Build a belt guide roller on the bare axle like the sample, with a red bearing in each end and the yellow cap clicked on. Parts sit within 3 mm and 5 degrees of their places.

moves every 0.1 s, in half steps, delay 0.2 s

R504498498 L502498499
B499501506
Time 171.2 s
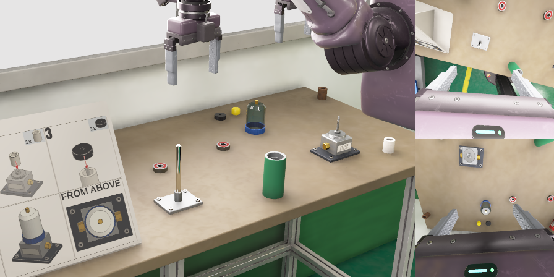C523 R560616681500600500430500429110e634534679 L497615594500600500570500571110e521529523

B498502521
B496503538
R500498496 L502500495 B494504551
B493505555
B494505550
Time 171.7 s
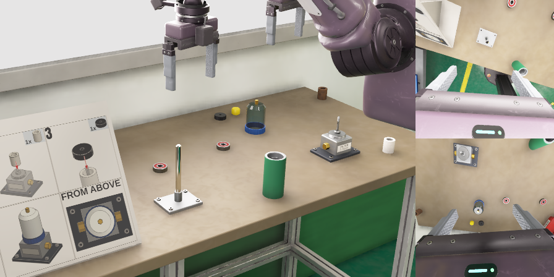C523 R549616672500600500438500422110e623534678 L496615579500600500562500578110e527529510

B496504536
B498502518
hold
hold
hold
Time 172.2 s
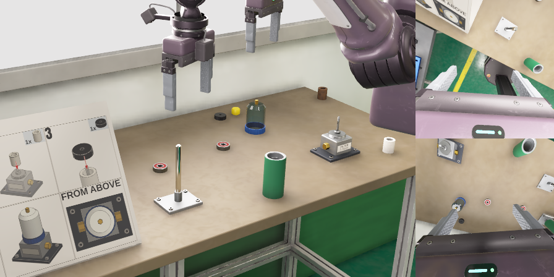C523 R538616659500600500447500415110e611534674 L496615561500600500553500585110e535529497

hold
hold
R503498497
R502500501500498500500
R499504504500494500500 L503498503
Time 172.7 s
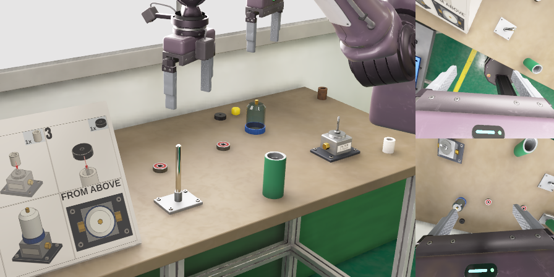C523 R538616660500600500447500415110e612534674 L496615561500600500553500585110e535529497

R497508505501488502500
R497512505501482504500
R497514505501476504500
R493516504501470504500e491514506
R491520505501466504500e490518509
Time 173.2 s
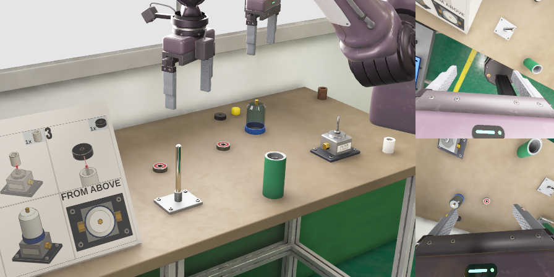C523 R537618661498600501459500409110e611535675 L496615562500600500553500585110e535529498

R489524507503462505500e489516507
R488526509503456505500e489516507
R486528508504452507500e490518509
R486532508504450507500e490520509
R483534507506444507500e490520509
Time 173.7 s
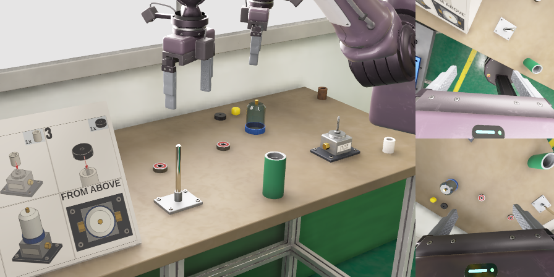C523 R533625663493600502497502400110e610539678 L496615562500600500553500585110e535529498

R483536507506442509500e491522511
R483536507509440510500e493524512
R483538507511436509500e491526511
R481538507511434509500e491526511
R483540507513434509500e492526510
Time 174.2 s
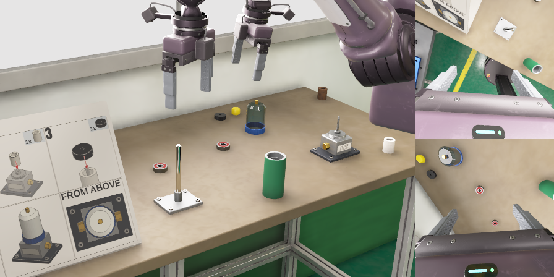C523 R527636665485599503552510415110e608545681 L496615562500600500553500585110e535529497

R483542507515434510500e492528510
R483540505517434510500e492530510
R485540504517432510500e492530510
R486540504519434509500e495530512
R489540505522436511500e494530510
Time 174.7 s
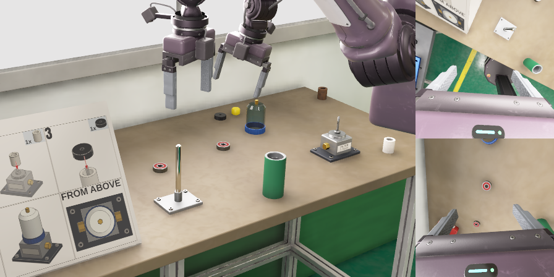C523 R522648667474597504590525465110e607553684 L496615562500600500553500585110e535529497

R488538503522436511500e496530509
R490536503523438508500e496530509
R491536505525440508500e496528507
R493534504525444508500e498526507
R495532503525446508500e498528507
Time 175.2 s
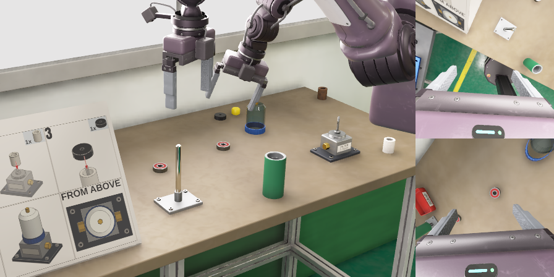C523 R518659668464593506590533529110e606560687 L496615562500600500553500585110e535529497

R497530503525448508500e498528507
R497528503524452506500e500526506
R499526502524456506500e497528505
R499524504524460504500e499524504
R501522504524464504500e499518502
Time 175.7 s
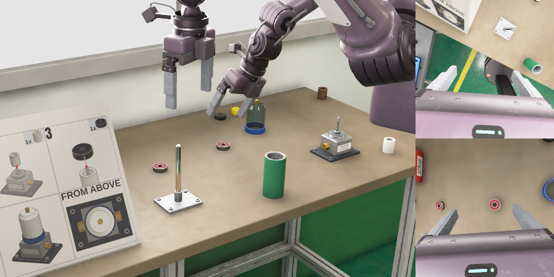C523 R516667669456589508563524574110e607567689 L496615562500600500553500585110e535529497

R502520501522468504500e499518502
R502516501519470503500e501520504
R502514501517474502500e499518502
R503512503515478502500e496516501
R503512503513482501500e498512501
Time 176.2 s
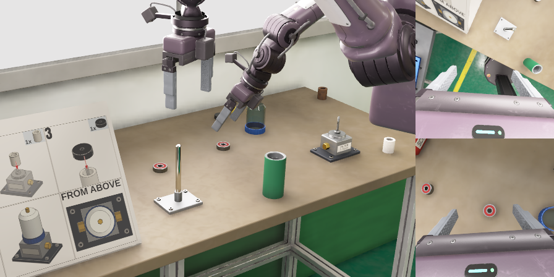C523 R516673670451586512537509592110e607571690 L496615562500600500553500585110e535529497

R502508501511486501500e498512501
R502504499506490500500
R504502499504494501500
hold
hold
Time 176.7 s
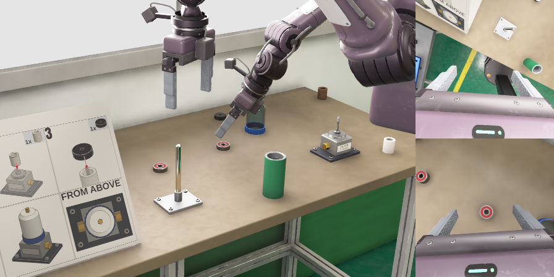C523 R516675670449585513525500597110e608573690 L496615562500600500553500585110e535529497

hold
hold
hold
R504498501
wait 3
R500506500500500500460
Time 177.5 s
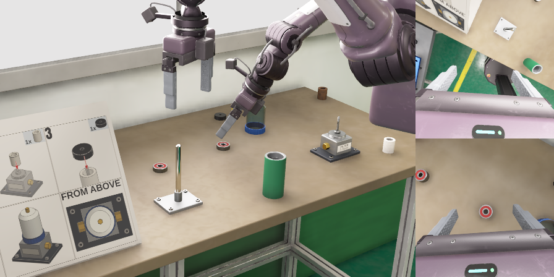C523 R517675670449585513525500597110e608573690 L496615562500600500553500585110e535529497

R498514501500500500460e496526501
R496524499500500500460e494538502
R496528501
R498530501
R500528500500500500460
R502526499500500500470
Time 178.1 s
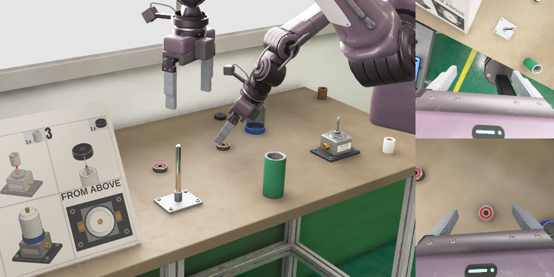C523 R515681670449585513525500597093e607580690 L496615562500600500553500585110e535529498

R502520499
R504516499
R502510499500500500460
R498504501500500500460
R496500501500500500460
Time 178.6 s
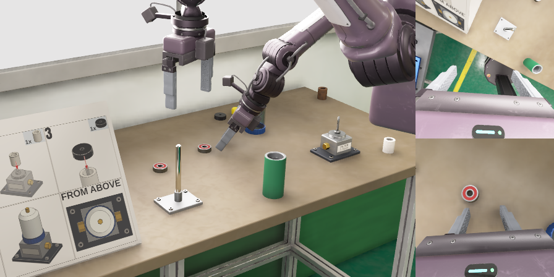C523 R515687670449585513525500597049e605583689 L496615562500600500553500585110e535529497

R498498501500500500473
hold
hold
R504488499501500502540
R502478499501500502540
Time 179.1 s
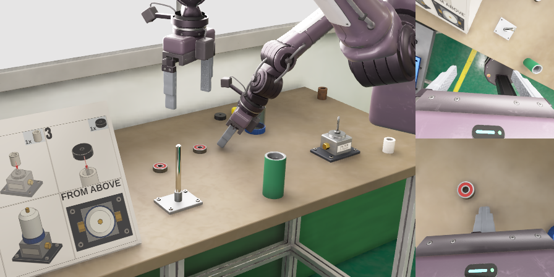C523 R514688671449585513525500597000e605583689 L496615562500600500553500585110e535529497

R500468500500500500540
R493464498500500500540
R476470488500500500540
R459480480500500500540
R451492478500500500531
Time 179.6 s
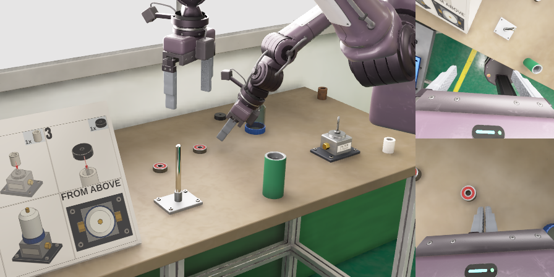C523 R513681670449585513525500597018e605580689 L496615562500600500553500585110e535529497

R451502478
R462514483
R476524488
R490526494
R500524500
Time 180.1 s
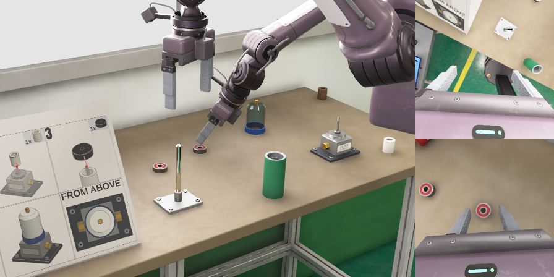C523 R500682665449585513525500597056e594583682 L496615562500600500553500585110e535529497

R502520501
R502516499500500500460
R499506502500500500460
R499500502500500500460
R500498500
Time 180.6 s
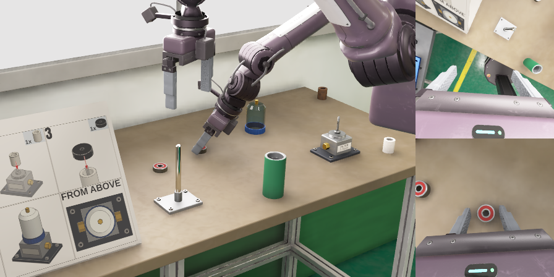C523 R499688665449585513525500597056e593587681 L496615562500600500553500585110e535529497

hold
R502498499500500500460
R502498501500500500464
hold
hold
